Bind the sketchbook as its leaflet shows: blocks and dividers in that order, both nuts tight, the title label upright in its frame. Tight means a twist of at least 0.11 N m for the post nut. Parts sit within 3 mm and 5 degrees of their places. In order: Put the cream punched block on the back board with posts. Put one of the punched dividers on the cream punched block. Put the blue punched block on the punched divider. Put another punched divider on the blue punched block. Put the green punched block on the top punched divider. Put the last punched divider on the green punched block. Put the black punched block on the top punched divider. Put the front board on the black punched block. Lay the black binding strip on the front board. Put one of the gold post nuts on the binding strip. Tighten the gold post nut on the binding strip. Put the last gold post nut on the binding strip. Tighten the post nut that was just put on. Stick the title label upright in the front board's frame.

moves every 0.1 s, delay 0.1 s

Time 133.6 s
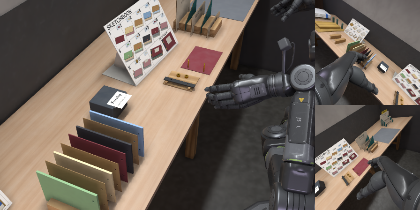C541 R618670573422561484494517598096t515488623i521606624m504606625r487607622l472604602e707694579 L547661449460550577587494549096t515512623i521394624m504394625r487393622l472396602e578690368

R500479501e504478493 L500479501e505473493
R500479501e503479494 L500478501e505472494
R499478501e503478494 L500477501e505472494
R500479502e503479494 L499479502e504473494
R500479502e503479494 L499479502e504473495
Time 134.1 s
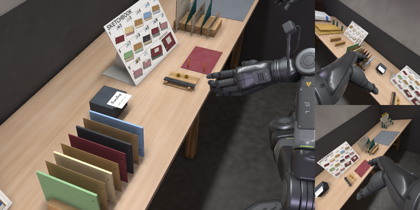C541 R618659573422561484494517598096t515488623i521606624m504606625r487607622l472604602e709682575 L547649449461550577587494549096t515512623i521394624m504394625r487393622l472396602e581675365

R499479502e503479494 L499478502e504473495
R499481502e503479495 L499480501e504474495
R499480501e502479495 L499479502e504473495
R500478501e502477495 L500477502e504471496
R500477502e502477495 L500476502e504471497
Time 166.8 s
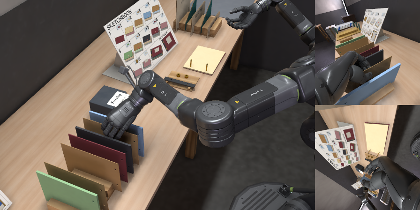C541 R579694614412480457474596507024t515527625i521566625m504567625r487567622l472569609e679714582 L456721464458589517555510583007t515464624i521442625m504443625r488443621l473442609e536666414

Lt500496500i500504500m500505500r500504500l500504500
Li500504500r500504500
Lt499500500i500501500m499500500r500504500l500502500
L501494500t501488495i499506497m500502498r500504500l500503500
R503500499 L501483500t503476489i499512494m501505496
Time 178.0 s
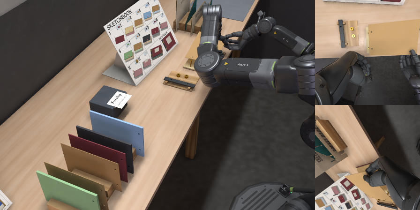C541 R580738636402510520514597519000t516542624i520553625m505552624r488551621l473550609e681724570 L571720587575562524563423503024t515473625i521434625m504434625r488433622l472431609e544684497

R497504492
R498502496
R500500498t500527486i499482491m500493497
hold
hold
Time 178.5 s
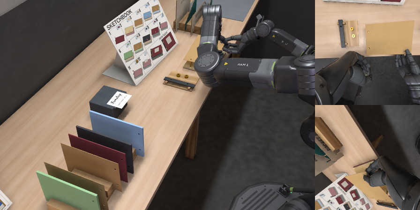C541 R578740633403510521514597518000t516542624i521553625m505552624r488551621l473550609e680725568 L571720587575562524563423503024t515473625i521434625m504434625r488433622l472431609e544684497

Ri497484492
hold
Ri497485493m500494497
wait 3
R501500498500500500500
R501501498
R501502498
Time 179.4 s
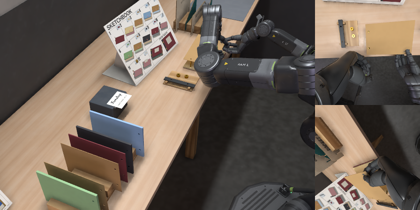C541 R579740633403510521514598517000t516542624i525553625m504552625r488551621l473550609e680725568 L571720587575562524563423503024t515473625i521434625m504434625r488433622l472431609e544684497

R500503499
R500503499
R500501499
hold
hold
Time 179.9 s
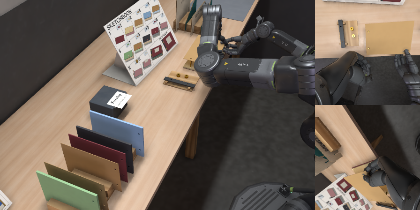C541 R579742633403510521514598517000t516542624i525553625m504552625r488551621l473550609e680726568 L571720587575562524563423503024t515473625i521434625m504434625r488433622l472431609e544684497

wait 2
R501499499i495483493
hold
R501499499
Ri491485493
hold
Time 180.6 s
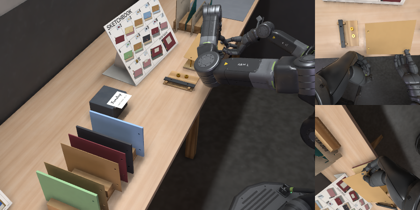C541 R579742633403510521514598517000t516542624i529553626m504552625r488551621l473550609e680726568 L571720587575562524563423503024t515473625i521434625m504434625r488433622l472431609e544684497

Rt500527486i491484492
hold
Ri491482491
hold
hold
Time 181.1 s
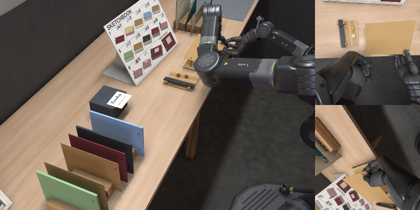C541 R579742633403510521514598517000t516542623i526553626m504552625r488552621l473550609e680726568 L571720587575562524563423503024t515473625i521434625m504434625r488433622l472431609e544684497

Rt502526487i494480490r501496498
hold
hold
hold
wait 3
R502499498
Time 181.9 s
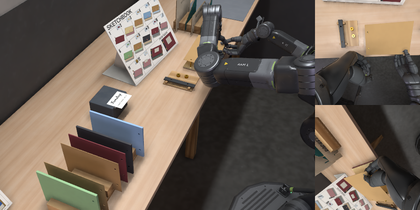C541 R579742633403510521514597517000t514542623i522553626m504552625r488552621l473550609e680726568 L571720587575562524563423503024t515473625i521434625m504434625r488433622l472431609e544684497

R503499497500501500500
R503499497500502500500
R502498498500502501500t504526487m500493496r500497499
hold
R501498499500501500500
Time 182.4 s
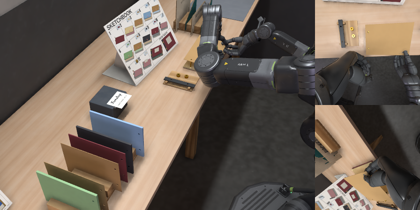C541 R580742632403510523514598517000t514542623i522553626m504553625r488552621l473550609e681727566 L571720587575562524563423503024t515473625i521434625m504434625r488433622l472431609e544684497

hold
hold
hold
R500494499
R501489500t505526487i497479489r501496498
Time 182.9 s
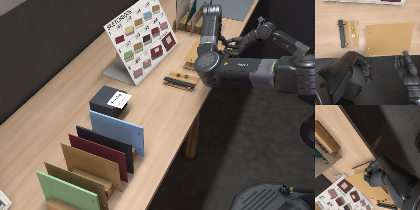C541 R580742632403510524514598517000t514542623i522553626m504553625r487552622l473550609e681727566 L571720587575562524563423503024t515473625i521434625m504434625r488433622l472431609e544684497

R502488504499499499500
R504490510
R505492516498499498500e495491511
R506494519498499497500
R506494519498499497500
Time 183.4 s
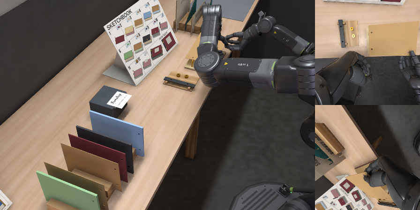C541 R581737637403513522516598515000t514542623i522553625m504552625r488552621l473550609e680724570 L571720587575562524563423503024t515473625i521434625m504434625r488433622l472431609e544684497

R506495517498499497500
R505495511
R502497504
R501498500
R500498499500500500500
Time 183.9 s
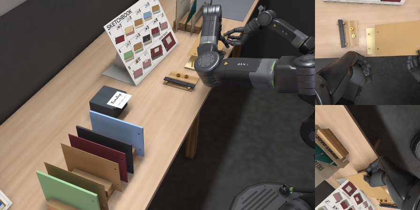C541 R583736644404517521520597513000t514542623i522553625m504552625r488552621l473550609e679720576 L571720587575562524563423503024t515473625i521434625m504434625r488433622l472431609e544684497

hold
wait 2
Rt506526487r500497499
hold
hold
R497500492500499502500
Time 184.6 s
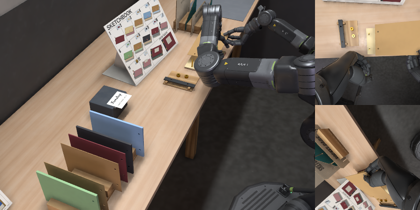C541 R583736644404517521520597513000t515542623i522553625m504552625r487552621l473550609e679720576 L571720587575562524563423503024t515473625i521434625m504434625r488433622l472431609e544684497

R494502485500499503500
R493505480500499504500
R493507480500499504500
R494506485500499504500
R496505491
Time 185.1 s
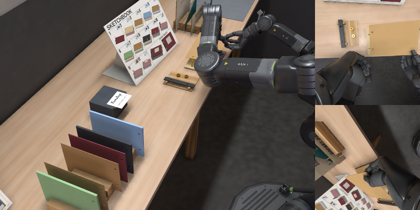C541 R581738637403512519515598513000t515542623i522553625m504552625r487552621l473550609e680723571 L571720587575562524563423503024t515473625i521434625m504434625r488433622l472431609e544684497

R499502495
R500501497
hold
hold
hold
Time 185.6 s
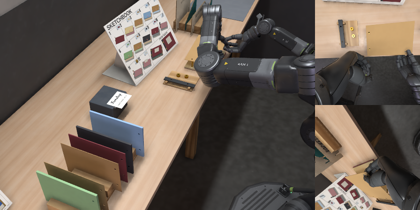C541 R579740634402510519513598513000t515542623i522553625m504552625r487552621l473550609e680724570 L571720587575562524563423503024t515473625i521434625m504434625r488433622l472431609e544684497

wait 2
Rt507526488m501493497r501496498
R501500499500499500500
R501501499
R501503499
R500503499
R500503499
hold
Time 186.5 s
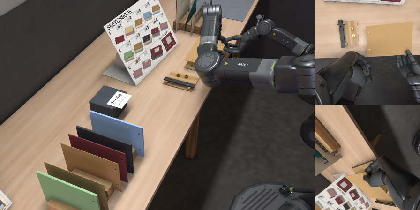C541 R580741634402510518513598513000t515541624i522552625m504552625r488551621l473550609e680724570 L571720587575562524563423503024t515473625i521434625m504434625r488433622l472431609e544684497

hold
R500500499
hold
hold
hold
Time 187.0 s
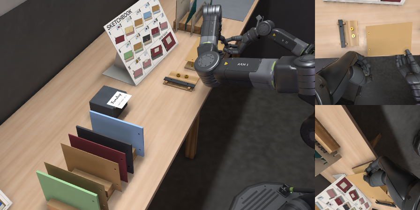C541 R579742634402510518513598513000t516541624i522552625m504552625r488550621l473550609e680724570 L571720587575562524563423503024t515473625i521434625m504434625r488433622l472431609e544684497

hold
hold
R500498498
hold
Rt506527487r500498499
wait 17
R501499499
hold
R501498499
R501498499
hold
hold
hold
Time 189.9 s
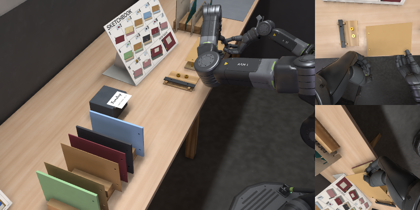C541 R580742634402510518513598513000t516541624i522552625m504552625r487551621l473550609e680724570 L571720587575562524563423503024t515473625i521434625m504434625r488433622l472431609e544684497

R500494499
R501490500e497499501
R502488504500499501500e498498503
R504491508
R507493514501500501500
R508494517502500501500
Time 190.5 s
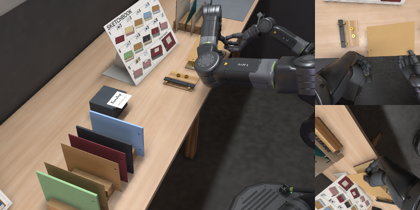C541 R580738636402510517512598513000t515541624i522552625m504552625r487551621l473550609e680724571 L571720587575562524563423503024t515473625i521434625m504434625r488433622l472431609e544684497

R509495518502500501500
R508495516502500502500t505527487r500499500
R505497510501500501500
R502497504
R501498500r501497499
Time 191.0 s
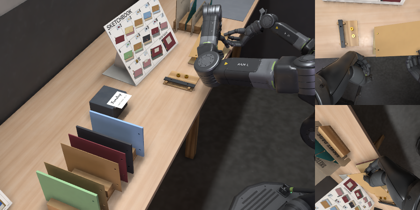C541 R584737644402507517510598516000t515541624i522552625m504552625r487551621l473550609e681721575 L571720587575562524563423503024t515473625i521434625m504434625r488433622l472431609e544684497

hold
hold
hold
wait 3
R502499497500501500500
R503499495500502501500
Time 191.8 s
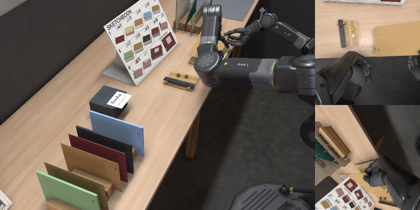C541 R584736645402508517510598516000t515541624i522552625m504552625r488551621l473550609e681721575 L571720587575562524563423503024t515473625i521434625m504434625r488433622l472431609e544684497

R504499494500503501500
R503498493500504500500
R503499493500504500500
R502499493500503500500
R503499494500503500500
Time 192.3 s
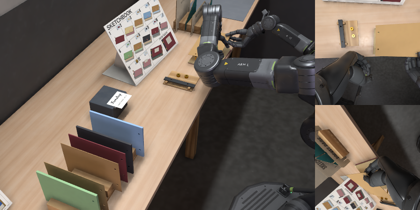C541 R586737642403507523511598515000t515541624i522552625m504552625r488551622l473550609e683723572 L571720587575562524563423503024t515473625i521434625m504434625r488433622l472431609e544684497

R503499495500503500500
R502499496
hold
hold
hold
hold
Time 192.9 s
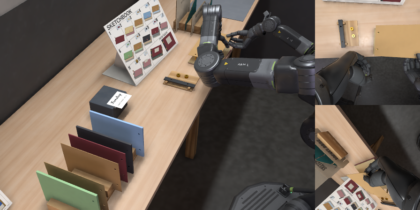C541 R587737641404507526512598515000t515541624i522552625m504552625r488551622l473550609e684725570 L571720587575562524563423503024t515473625i521434625m504434625r488433622l472431609e544684497

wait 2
R501498499500500501500
hold
R502500498501500503500
R502502498501500504500
R502504498500500504500
R502504499500500504500
